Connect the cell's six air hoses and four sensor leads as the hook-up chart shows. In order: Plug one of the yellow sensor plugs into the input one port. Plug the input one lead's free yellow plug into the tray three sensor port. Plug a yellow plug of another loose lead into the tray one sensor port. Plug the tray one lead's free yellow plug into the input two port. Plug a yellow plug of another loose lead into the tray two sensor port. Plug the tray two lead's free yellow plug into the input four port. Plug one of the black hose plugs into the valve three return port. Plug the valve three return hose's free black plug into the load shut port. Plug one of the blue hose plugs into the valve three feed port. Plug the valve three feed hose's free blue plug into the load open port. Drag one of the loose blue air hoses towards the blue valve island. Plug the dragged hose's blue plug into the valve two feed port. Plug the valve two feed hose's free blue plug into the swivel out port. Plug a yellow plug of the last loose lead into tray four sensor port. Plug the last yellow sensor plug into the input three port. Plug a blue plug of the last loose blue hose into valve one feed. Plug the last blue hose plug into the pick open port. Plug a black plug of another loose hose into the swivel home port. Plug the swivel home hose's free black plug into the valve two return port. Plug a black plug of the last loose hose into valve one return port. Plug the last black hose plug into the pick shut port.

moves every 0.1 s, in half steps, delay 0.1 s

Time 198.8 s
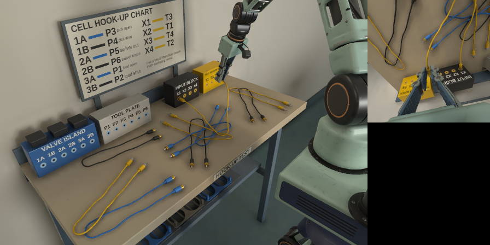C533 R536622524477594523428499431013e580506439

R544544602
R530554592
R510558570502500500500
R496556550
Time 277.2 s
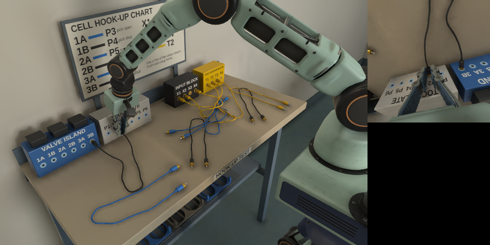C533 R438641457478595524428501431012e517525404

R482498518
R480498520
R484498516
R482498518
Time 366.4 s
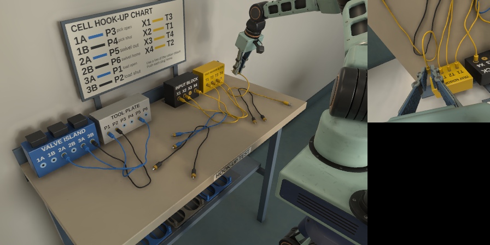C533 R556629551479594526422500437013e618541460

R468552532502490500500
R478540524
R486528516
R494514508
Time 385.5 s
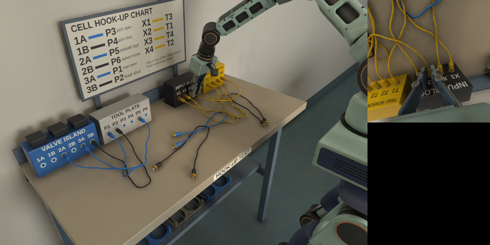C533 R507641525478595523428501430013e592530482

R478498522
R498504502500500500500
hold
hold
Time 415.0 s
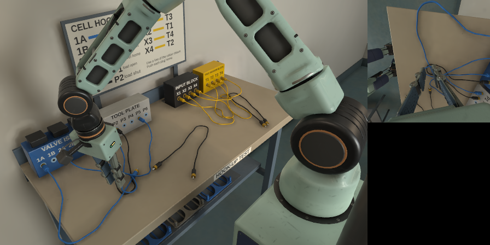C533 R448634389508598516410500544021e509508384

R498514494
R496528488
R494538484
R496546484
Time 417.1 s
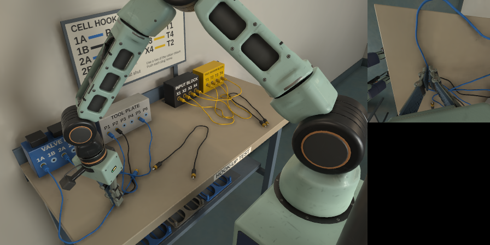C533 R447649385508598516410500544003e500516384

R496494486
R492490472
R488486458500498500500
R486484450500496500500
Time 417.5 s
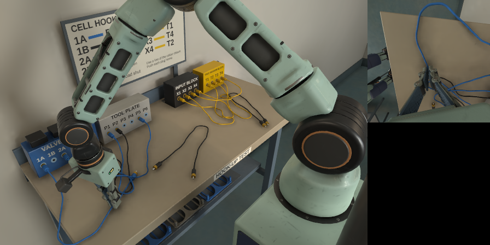C533 R446648381508598516410500543003e500515383

R486484446500496500500
R484488442500496500500
R484492440500496500500e486506478
R484496440498496500500
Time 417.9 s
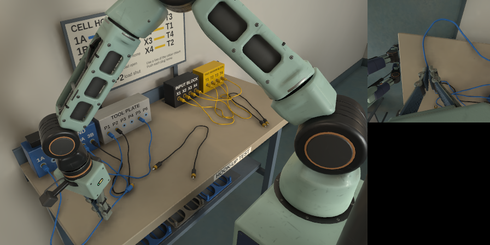C533 R442645369507598517409500541003e498514376

R484502442498496500500
R484508444500496500500
R486512452500496500500
R490514462
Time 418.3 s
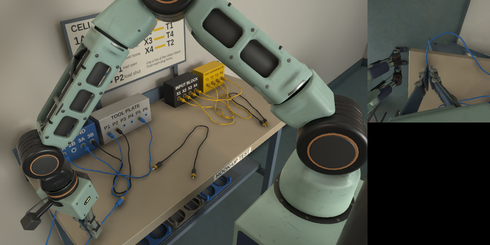C533 R439646356507598517407500538003e494517371

R494512474
R496512480
hold
R498502498500498500517
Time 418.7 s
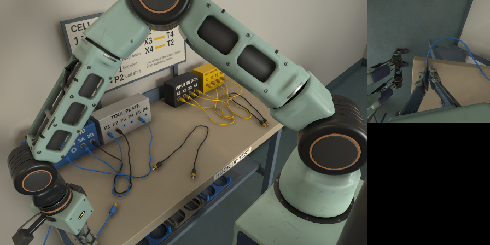C533 R437648351507598516407500537003e491519368

hold
R500500500500500500500
hold
R500496500500500500508
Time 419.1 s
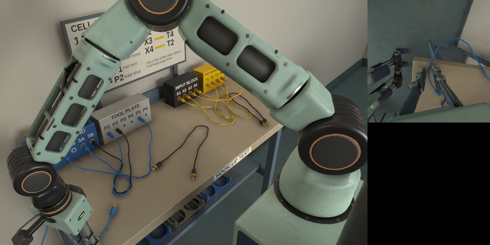C533 R437649351506598516407500537020e490519367

R502482502
R502466510
R508452530504498498500
R516448552508496496500e532470516
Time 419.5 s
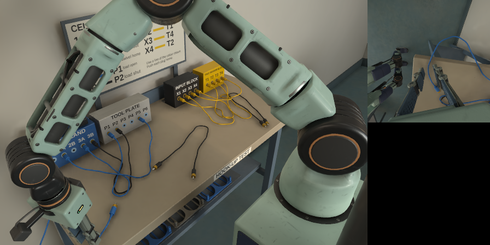C533 R438643353506598517407500536028e492517368

R520458570512494494500e528476518
R522474582516494494500e520482512
R520488576516494494500e512488506
R518494562514494494500e508494504
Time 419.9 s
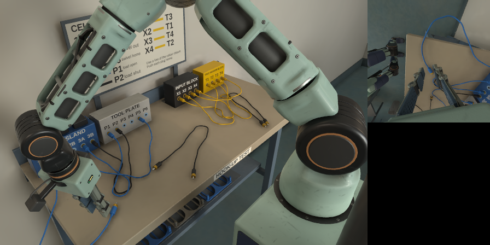C533 R442635368509596527405500532028e499511371

R512496546510496496500
R508498530
R504500516502500500500
hold
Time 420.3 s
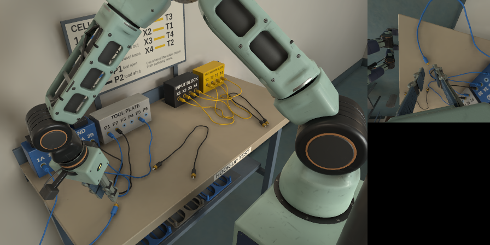C533 R445634377511594532405500530028e500510372

hold
hold
hold
hold
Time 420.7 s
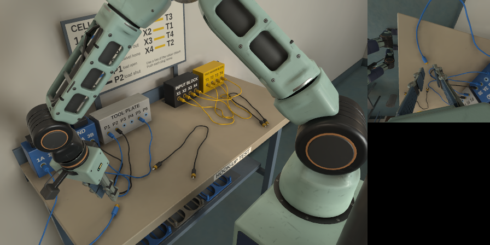C533 R445635377510594532405500530028e500510372

hold
hold
hold
hold
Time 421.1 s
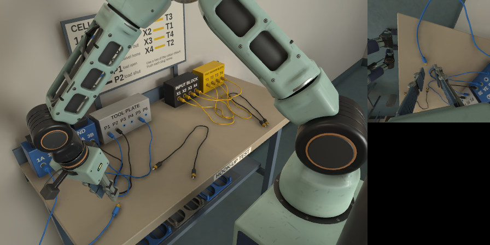C533 R445635377510594532405500530028e500510372

hold
hold
hold
R502512498500498500497
R506524496500496500500
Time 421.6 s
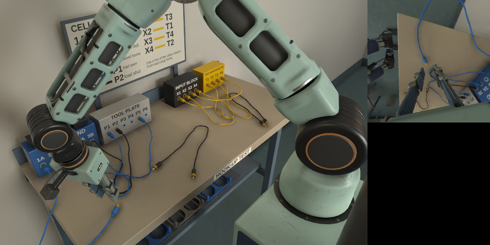C533 R445635377510594532405500530028e500510372

R508536494502492500500
R508540494502492500500
R506542494500494500500
R504538496500496502500
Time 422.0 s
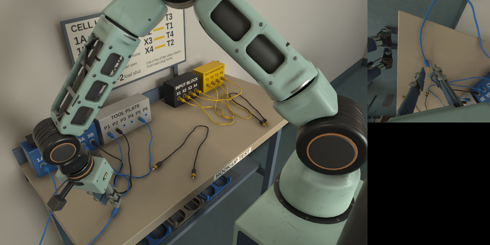C533 R446642376509594534403500526025e497512371

R502530498
R500522498
R500512500
R500504500
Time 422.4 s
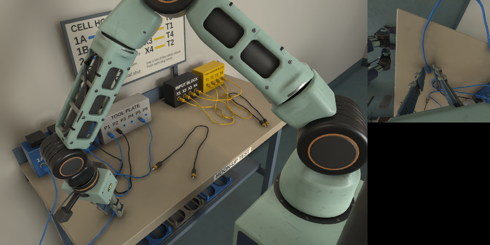C533 R447649376508594534403500524025e494516370

R500504500500500500490
R500504500500500500490
R500504500500500500490e500504510
R500504500500500500480e500504510
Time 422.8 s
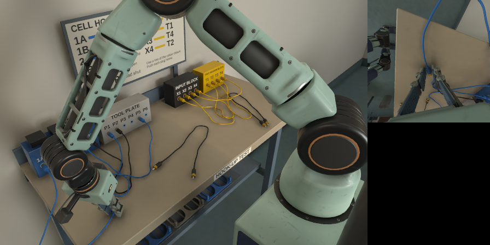C533 R447649376508594534403500524016e494516370

Re500502504
hold
hold
hold
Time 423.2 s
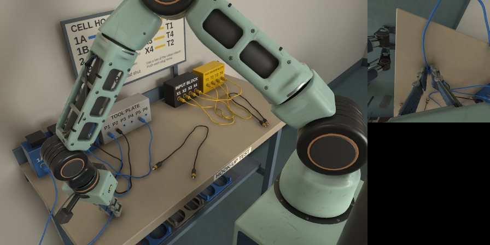C533 R447649376508594534403499524013e494516371

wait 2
R500482500
R500460504
R500432518500494500500
R502416536500486500500
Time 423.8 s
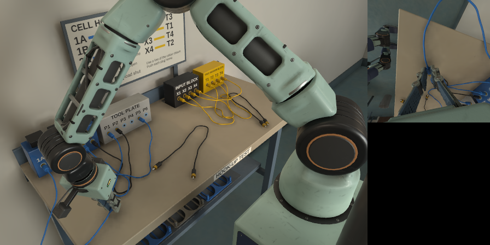C533 R447643376507594534403499523013e497514371

R504414564498472498500
R506420590500462498500
R506430608500456500500
R506442614500454500500
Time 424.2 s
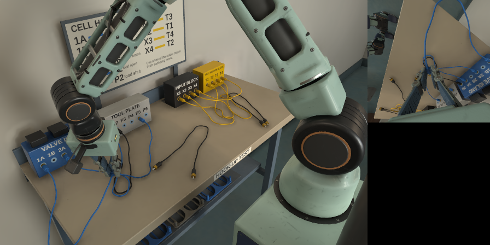C533 R448624392499594535400499500013e511502375

R506460620500454500500e562484546
R506478628500454500500e554496556
R506500630502452500500e542510562
R506518624502452500500
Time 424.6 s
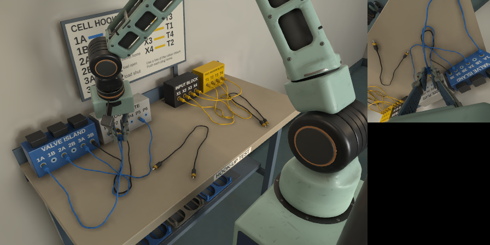C533 R449617419488594532406500466013e526498385

R506538620502454500500
R504550618500456502500
R498556604500466502500
R494558590502476502500
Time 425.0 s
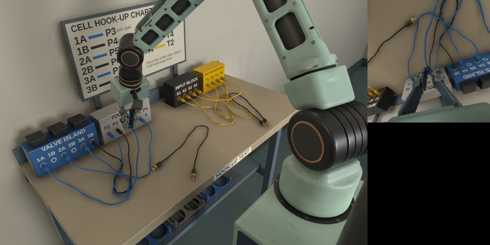C533 R451626446479594526423500436013e532506403

R486556566
R482552548502496500500
R482540530
R486528516e486528516
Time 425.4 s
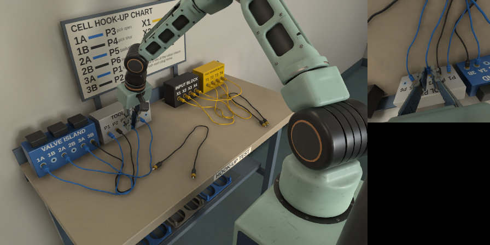C533 R448639460477594524428500430013e530521417

R492514504
hold
hold
hold
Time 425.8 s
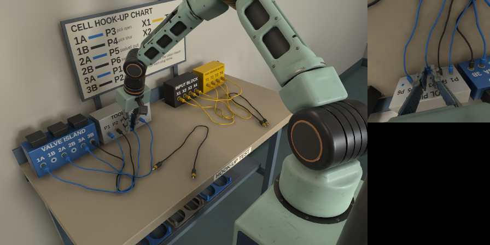C533 R447640461476594525428500430013e529523418

R498502500
R498504504504500502500
R496506508506500506500
R494502508506500506500
R494500508
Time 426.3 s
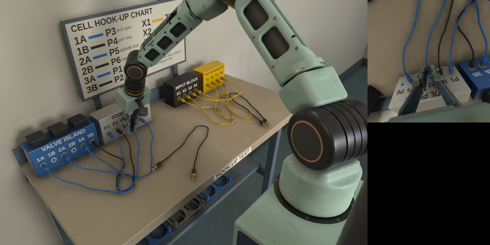C533 R446641462474593527428501430013e528522417

R492500508
R492502508
R490502510
R488502512500500500500
